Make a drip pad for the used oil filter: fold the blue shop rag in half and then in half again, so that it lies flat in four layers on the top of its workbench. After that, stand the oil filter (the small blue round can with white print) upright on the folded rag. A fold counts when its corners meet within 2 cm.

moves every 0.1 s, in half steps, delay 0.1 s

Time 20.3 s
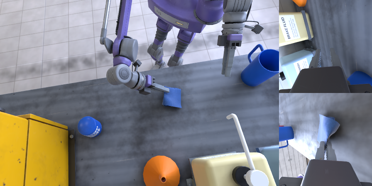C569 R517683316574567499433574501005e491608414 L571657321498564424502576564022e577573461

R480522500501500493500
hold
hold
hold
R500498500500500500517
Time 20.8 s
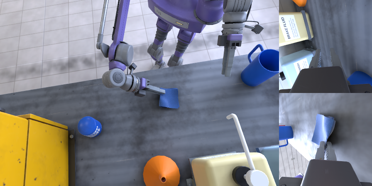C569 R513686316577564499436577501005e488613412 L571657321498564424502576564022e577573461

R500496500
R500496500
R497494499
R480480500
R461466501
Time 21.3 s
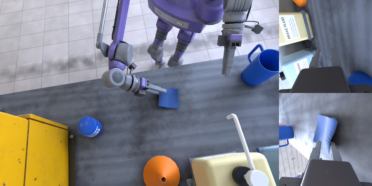C569 R513685316577564499436577501022e488612412 L571657321498564424502576564022e577573461

R450460502
R453462500
R471476500
hold
hold
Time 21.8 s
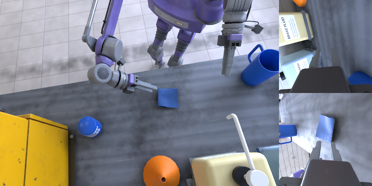C569 R503677316577564499436577501022e485612413 L571657321498564424502576564022e577573461

hold
R460492486487506515540
R420486471474514530540
R401480467468516535540
R401482467469516537540
R401480465469516537527
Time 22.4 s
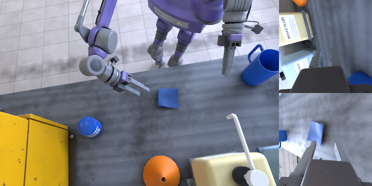C569 R489674312564575483424565496053e483605418 L571657322498564424502576564022e577573461

R401478465469518537500
R401478467469518537500
R401476467469516537500
R401476467469516537500
R401476467469516537500
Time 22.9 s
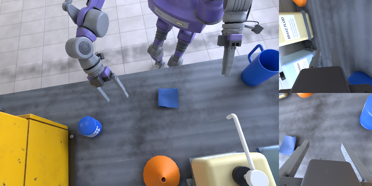C569 R460667302529582451405531495080e482595427 L571657322498564424502576564022e577573461

R401474467468516535500
R406478465469516532500
R428504455477512526500
R456528444486508518500
R480526458493504508500
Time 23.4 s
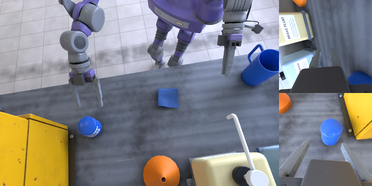C569 R437665292500571430400503503080e480598426 L571657322498564424502576564022e577573461

R495512485497502504500
hold
R502498504
hold
hold
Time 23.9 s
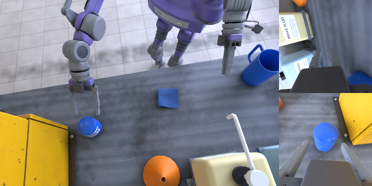C569 R436667288497570428400500504080e480599425 L571657322498564424502576564022e577573461

R500518480
R497534461
R499538456
R500534462
R500532467
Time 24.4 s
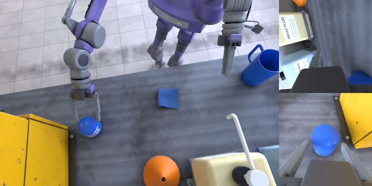C569 R435672282497570429400500504080e478606419 L571657321498564424502576564022e577573461

R498532468
R497534466
R498532468
R500520480
hold
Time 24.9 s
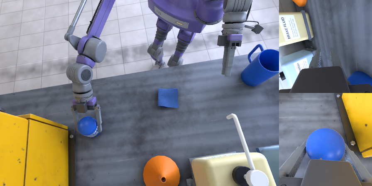C569 R435682272497570429400500504080e477621412 L571657321498564424502576564022e577573461

hold
hold
R500500500500500500460
R500500500500500500460
R500500500500500500460
hold
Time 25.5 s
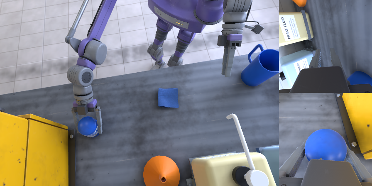C569 R435682272497570429400500504080e477621412 L571657321498564424502576564022e577573461

hold
R500500500500500500460
R500500500500500500490
R500500500500500500490
R500500500500500500490
hold
R500494500
R500472500
R505448502
